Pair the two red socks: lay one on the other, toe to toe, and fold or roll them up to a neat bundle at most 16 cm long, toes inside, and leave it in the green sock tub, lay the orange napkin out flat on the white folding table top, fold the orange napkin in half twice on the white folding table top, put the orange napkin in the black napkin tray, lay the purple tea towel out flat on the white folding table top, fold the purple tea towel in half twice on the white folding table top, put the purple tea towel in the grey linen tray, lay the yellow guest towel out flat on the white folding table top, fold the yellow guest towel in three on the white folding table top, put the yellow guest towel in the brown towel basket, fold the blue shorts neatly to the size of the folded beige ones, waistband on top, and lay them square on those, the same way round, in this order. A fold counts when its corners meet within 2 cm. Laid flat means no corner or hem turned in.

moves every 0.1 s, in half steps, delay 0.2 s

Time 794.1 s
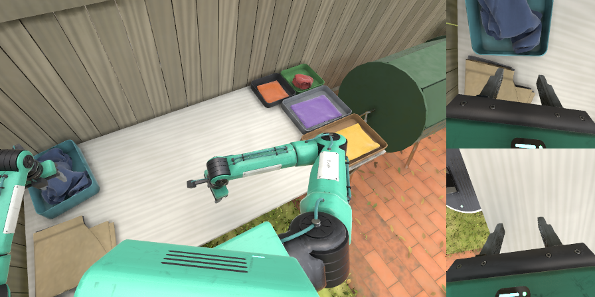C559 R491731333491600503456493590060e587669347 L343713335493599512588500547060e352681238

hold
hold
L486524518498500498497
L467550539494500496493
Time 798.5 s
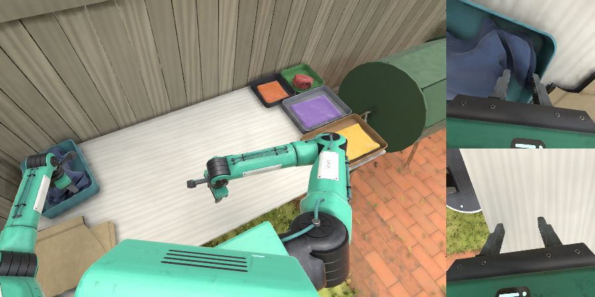C559 R491731333491600503456493590060e587669347 L337752347500600500572500431037e361680257

L502510496
L502500496
hold
hold
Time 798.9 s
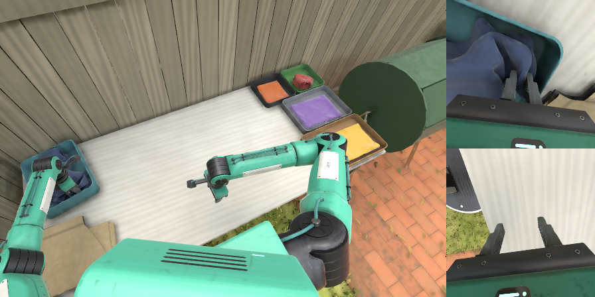C559 R491731333491600503456493590060e587669347 L337757347500600500572500431015e364682259

L502498498500500500495
hold
hold
hold
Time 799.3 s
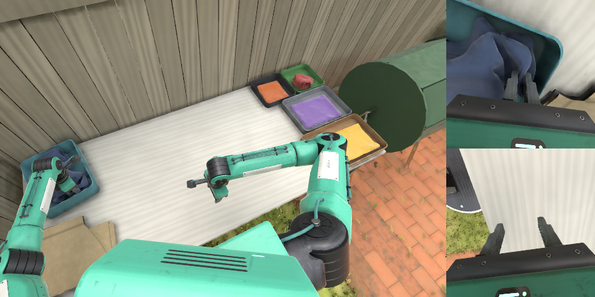C559 R491731333491600503456493590060e587669347 L338758347500600500572500431011e364683259

L502496496500500500496
hold
hold
hold
L502498496502500500495
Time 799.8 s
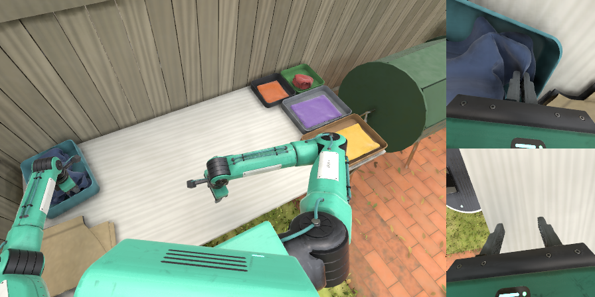C559 R491731333491600503456493590060e587669347 L338757347500600500572500431004e364683259

hold
L500496496500500500500
hold
hold
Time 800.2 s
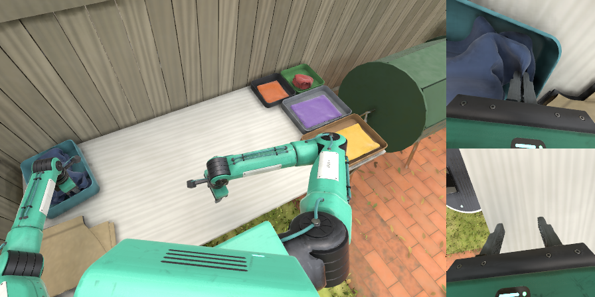C559 R491731333491600503456493590060e587669347 L338758346500600500572500431003e363683258

hold
L502496498
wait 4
R510496504496500504500 L500464500502502498500
R518492512492500508500 L500428504504502496500
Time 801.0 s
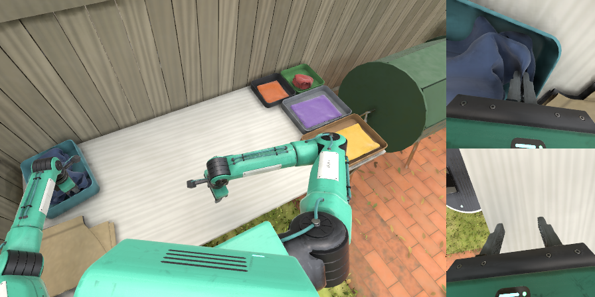C559 R491731333491600503456493590060e587669347 L338757346500600500572500431003e363683258

R522490514492500508500 L500410504504502496500
R522490514492500510500 L502410504504502496500
R520490512492498510500 L500410504504502496500
R520488512490498508500 L500410506504502494500
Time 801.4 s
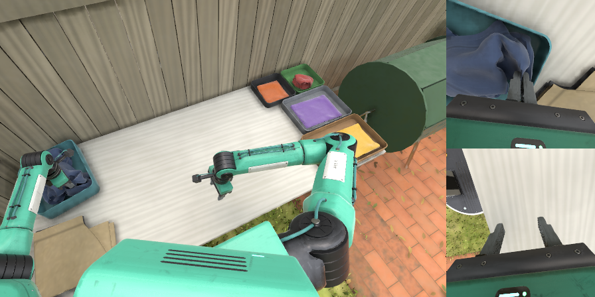C559 R494730336486599498457496590060e593667345 L338743347502600503571501430003e360680256

R518488512490500508500 L498414506504502494500e484464506
R520488514492500510500 L498412508504502494500
R522488518492500514500 L502412506504504494500
R524488523492500516500 L506414506506506494500
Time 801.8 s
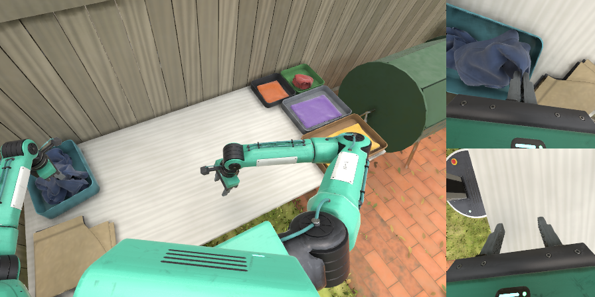C559 R498727339480598491456500590060e601662342 L337725349505600506570500429003e355674254

R526488523492500518500 L508414506506506494500
R524488523492500518500 L512414504506506492500
R523488525492500518500 L510414504506506492500
R523486527492500518500 L508414504506506492500
